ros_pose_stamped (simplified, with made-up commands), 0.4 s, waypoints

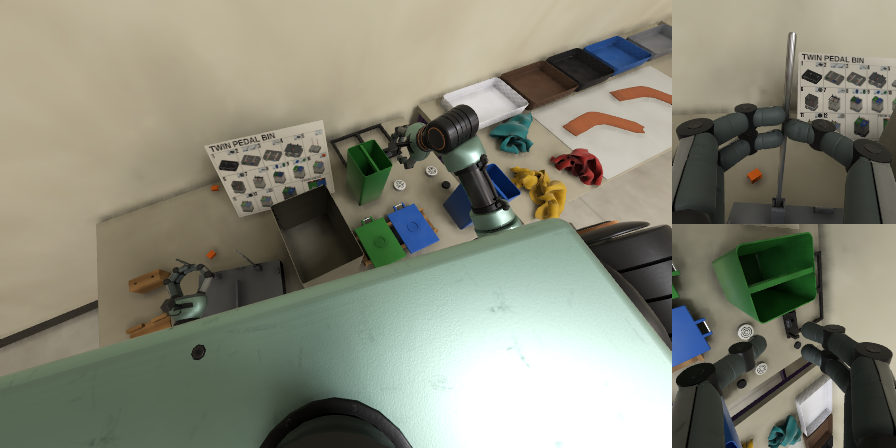R 519 -330 334, 57 0 -82, 82 0 57, 32, tips 0 -25 146, 12 24 147, -12 24 146. L 372 330 230, 100 -5 -2, -5 -100 2, 0, tips 0 9 130, 12 -7 131, -12 -8 131. Base. Camera 109 -17 847, 40 -11 -91, -27 -96 0
right_pose: {position: {x: 0.5192, y: -0.3304, z: 0.3340}, orientation: {x: 0.676, y: 0.673, z: 0.211, w: 0.214}}
right_gripper: {position: 0.0316}
right_thumb: {thumb_x: 0.0000, thumb_y: -0.0250, thumb_z: 0.1458}
right_index: {index_x: 0.0115, index_y: 0.0237, index_z: 0.1465}
right_middle: {middle_x: -0.0115, middle_y: 0.0237, middle_z: 0.1465}
left_pose: {position: {x: 0.3723, y: 0.3301, z: 0.2297}, orientation: {x: 0.715, y: -0.014, z: 0.698, w: 0.025}}
left_gripper: {position: 0.0000}
left_thumb: {thumb_x: 0.0000, thumb_y: 0.0094, thumb_z: 0.1295}
left_index: {index_x: 0.0115, index_y: -0.0073, index_z: 0.1307}
left_middle: {middle_x: -0.0115, middle_y: -0.0076, middle_z: 0.1314}
base: {forward: 0.0000, left: 0.0000, turn_left: 0.000}

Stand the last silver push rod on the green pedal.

right_pose: {position: {x: 0.5190, y: -0.3302, z: 0.3262}, orientation: {x: 0.676, y: 0.673, z: 0.211, w: 0.213}}
right_gripper: {position: 0.0319}
right_thumb: {thumb_x: 0.0000, thumb_y: -0.0259, thumb_z: 0.1457}
right_index: {index_x: 0.0115, index_y: 0.0238, index_z: 0.1465}
right_middle: {middle_x: -0.0115, middle_y: 0.0238, middle_z: 0.1464}
left_pose: {position: {x: 0.3721, y: 0.3300, z: 0.2218}, orientation: {x: 0.714, y: -0.015, z: 0.699, w: 0.025}}
left_thumb: {thumb_x: 0.0000, thumb_y: 0.0054, thumb_z: 0.1266}
left_index: {index_x: 0.0115, index_y: -0.0034, index_z: 0.1288}
left_middle: {middle_x: -0.0115, middle_y: -0.0057, middle_z: 0.1307}
base: {forward: 0.0000, left: 0.0001, turn_left: 0.000}
